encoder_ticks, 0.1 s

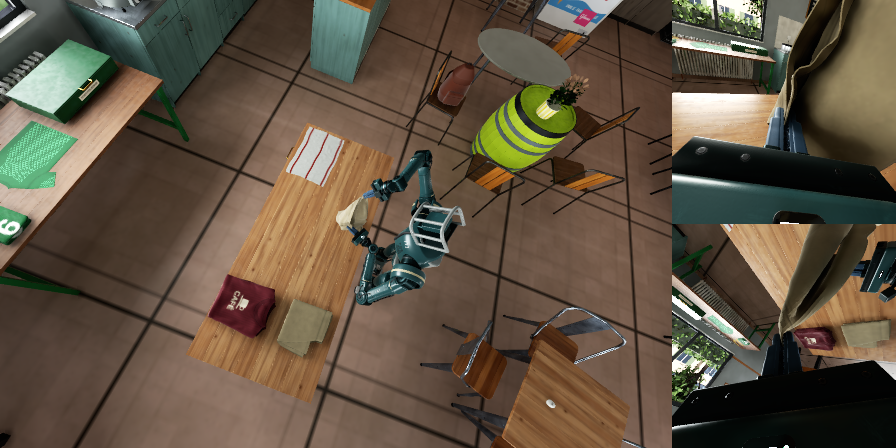R joints 140 35 -92 104 -74 81 -3, 433 -72 1408, 58 21 -79, -81 31 -51, 3. L joints 27 29 -72 126 140 60 -110, 435 -7 1068, 92 -39 -10, -39 -92 -1, 4. Torso joints 504. Base. Camera 519 678 2724, 0 -37 -93, -92 -37 15
3637,2441,1002,3226,1211,2975,2016,3,2355,2378,1231,3479,3646,2733,801,4,504,0,0,2048

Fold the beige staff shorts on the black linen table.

3634,2448,1005,3231,1208,2978,1986,2,2374,2429,1235,3504,3700,2690,797,5,505,0,0,2048
